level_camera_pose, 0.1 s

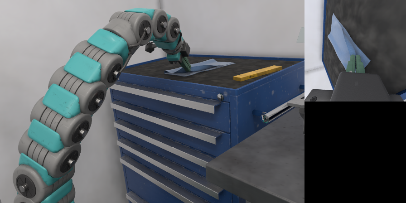R 108 180 945, 36 64 68, -30 77 -57, 2. Camera 1170, -3 30 95, 99 11 0
R527545486536564568470577443002

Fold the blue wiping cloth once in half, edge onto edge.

R527545486536564568470576443014
